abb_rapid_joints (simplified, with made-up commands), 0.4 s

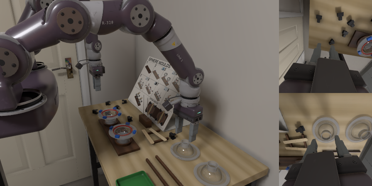R joints 0 62 13 66 1 40 -13, 565 -189 82, 0 1 -100, 20 -98 -1, 56. L joints 25 34 14 121 0 11 -22, 349 322 133, -1 0 -100, 5 -100 0, 28. Torso joints 831. Base. Camera 161 -704 483, 37 86 -35, 92 -40 -1
T_ROB_R: MoveAbsJ [0.3,61.5,12.6,65.5,1.1,40.5,-13.0], v10, fine, tool0;
T_ROB_R: g_MoveTo 56.1;
T_ROB_L: MoveAbsJ [24.9,34.1,14.0,120.7,-0.4,11.3,-22.0], v10, fine, tool0;
T_ROB_L: g_MoveTo 28.4;
Set_torso [831.4];
Set_base [0.0,0.0,0.0];

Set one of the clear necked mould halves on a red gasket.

T_ROB_R: MoveAbsJ [0.5,62.2,12.4,64.8,0.7,40.3,-12.8], v20, fine, tool0;
T_ROB_L: MoveAbsJ [24.9,34.1,14.0,120.7,-0.5,11.3,-21.8], v10, fine, tool0;
Set_base [0.0,0.1,0.0];
